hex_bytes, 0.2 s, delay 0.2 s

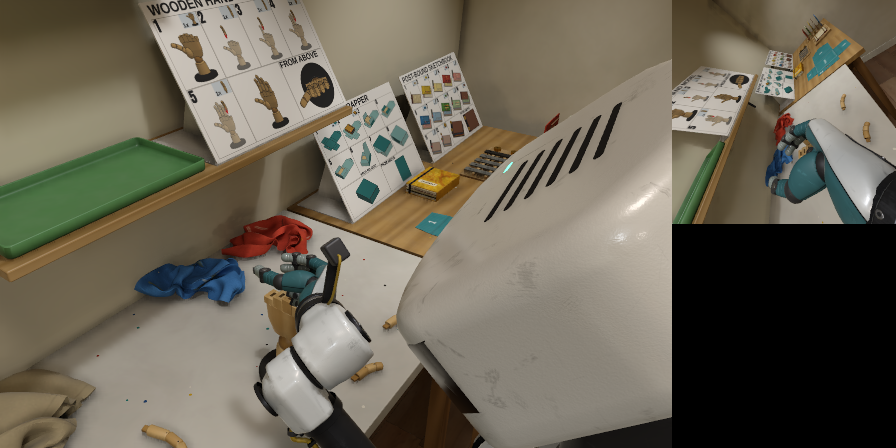R -87 466 678, -78 10 62, 62 27 74, 40, tips 15 19 124, 23 74 125, 6 74 125, -10 40 66, -21 39 59. Base. Camera 761, 0 50 87, 100 0 0

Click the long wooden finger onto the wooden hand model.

6F57989117E065979A995801812806800800800800800800800800800800800800800800800
